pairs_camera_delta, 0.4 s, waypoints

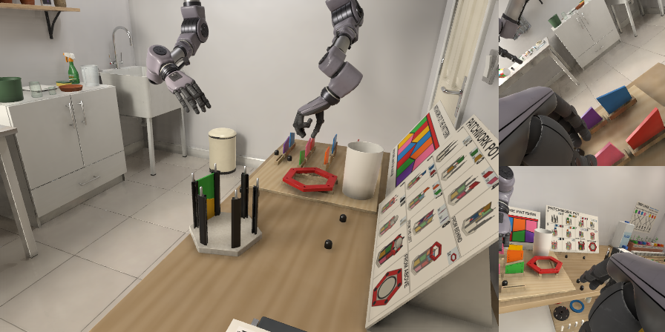R -163 -194 1070, 44 83 33, 43 13 -90, 96, tips 15 -12 123, 26 105 124, 5 106 125, -16 106 122, -40 102 103. L 201 -110 1109, -2 92 39, 92 17 -35, 18, tips 15 -30 124, 22 -63 125, 5 -63 125, -11 -40 66, -27 -37 59. Base. Camera 426, 2 -92 -39

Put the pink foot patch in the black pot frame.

R: position x=+0 y=+0 z=+0 thumb thumb_x=+0 thumb_y=+0 thumb_z=+0 index index_x=+0 index_y=+0 index_z=+0 middle middle_x=+0 middle_y=+0 middle_z=+0 ring ring_x=+0 ring_y=+0 ring_z=+0 | L: position x=-1 y=+33 z=+12 rotation rx=-0.1 ry=+0.1 rz=-0.1 grip=-1 thumb thumb_x=+0 thumb_y=+0 thumb_z=+0 index index_x=+0 index_y=+1 index_z=+0 middle middle_x=+0 middle_y=+1 middle_z=+0 ring ring_x=+0 ring_y=-1 ring_z=-1 little little_x=+0 little_y=+0 little_z=+0 | base forward=+0 left=+0 turn_left=+0.0
